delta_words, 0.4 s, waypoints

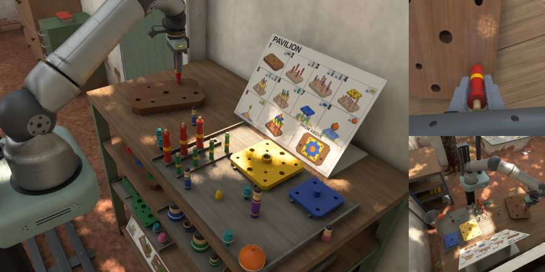R -100 572 1232, 0 100 0, -35 0 94, 21. Base. Camera 1533, 0 59 81, 100 0 0

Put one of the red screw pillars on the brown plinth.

R down 2 near 1 cw 41 close 21 B500500500
